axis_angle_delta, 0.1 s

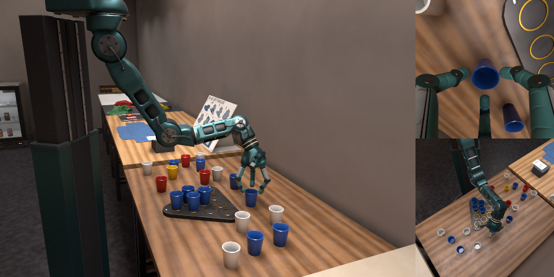R 537 164 854, 0 0 -100, -90 44 0, 57, tips 0 -37 152, 32 18 153, -32 18 153. Base. Camera 621 -944 1352, -22 94 -27, 97 23 1

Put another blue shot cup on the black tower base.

position: 0.0 0.0 -1.3; rotation: 0.29 -0.88 -0.39 0.1; gripper: 6.1; thumb: 0.0 -0.2 0.0; index: 0.2 0.1 0.0; middle: -0.2 0.0 0.0
base: 0.0 0.0 0.0
